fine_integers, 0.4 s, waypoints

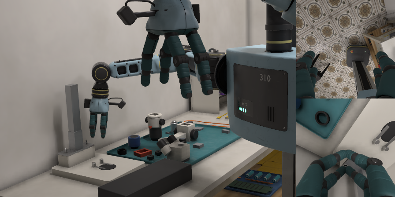R 291 -651 103, 11 -5 -99, 48 88 1, 0, tips 19 -4 130, 19 5 130, -19 5 130, -19 -6 130. L 494 237 430, 0 0 -100, 0 -100 0, 112, tips 19 66 131, 19 -66 131, -19 -66 131, -19 66 131. Base. Camera 887 901 567, -45 -87 -20, -88 47 -5
29097,-65115,10278,7420,29314,-321,0,1850,-401,12960,1857,520,13043,-1857,546,13022,-1857,-570,13028,49413,23685,42988,-31409,3,25,11170,1856,6610,13104,1857,-6612,13102,-1857,-6611,13103,-1857,6613,13101,0,0,0

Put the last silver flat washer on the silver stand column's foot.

31405,-65903,10562,3614,29846,-214,0,1845,1960,11351,1857,-3060,10151,-1857,-3035,10224,-1857,3018,10229,49464,23667,42968,-31411,2,45,11170,1856,6610,13104,1857,-6612,13102,-1857,-6611,13103,-1857,6613,13101,9,0,4
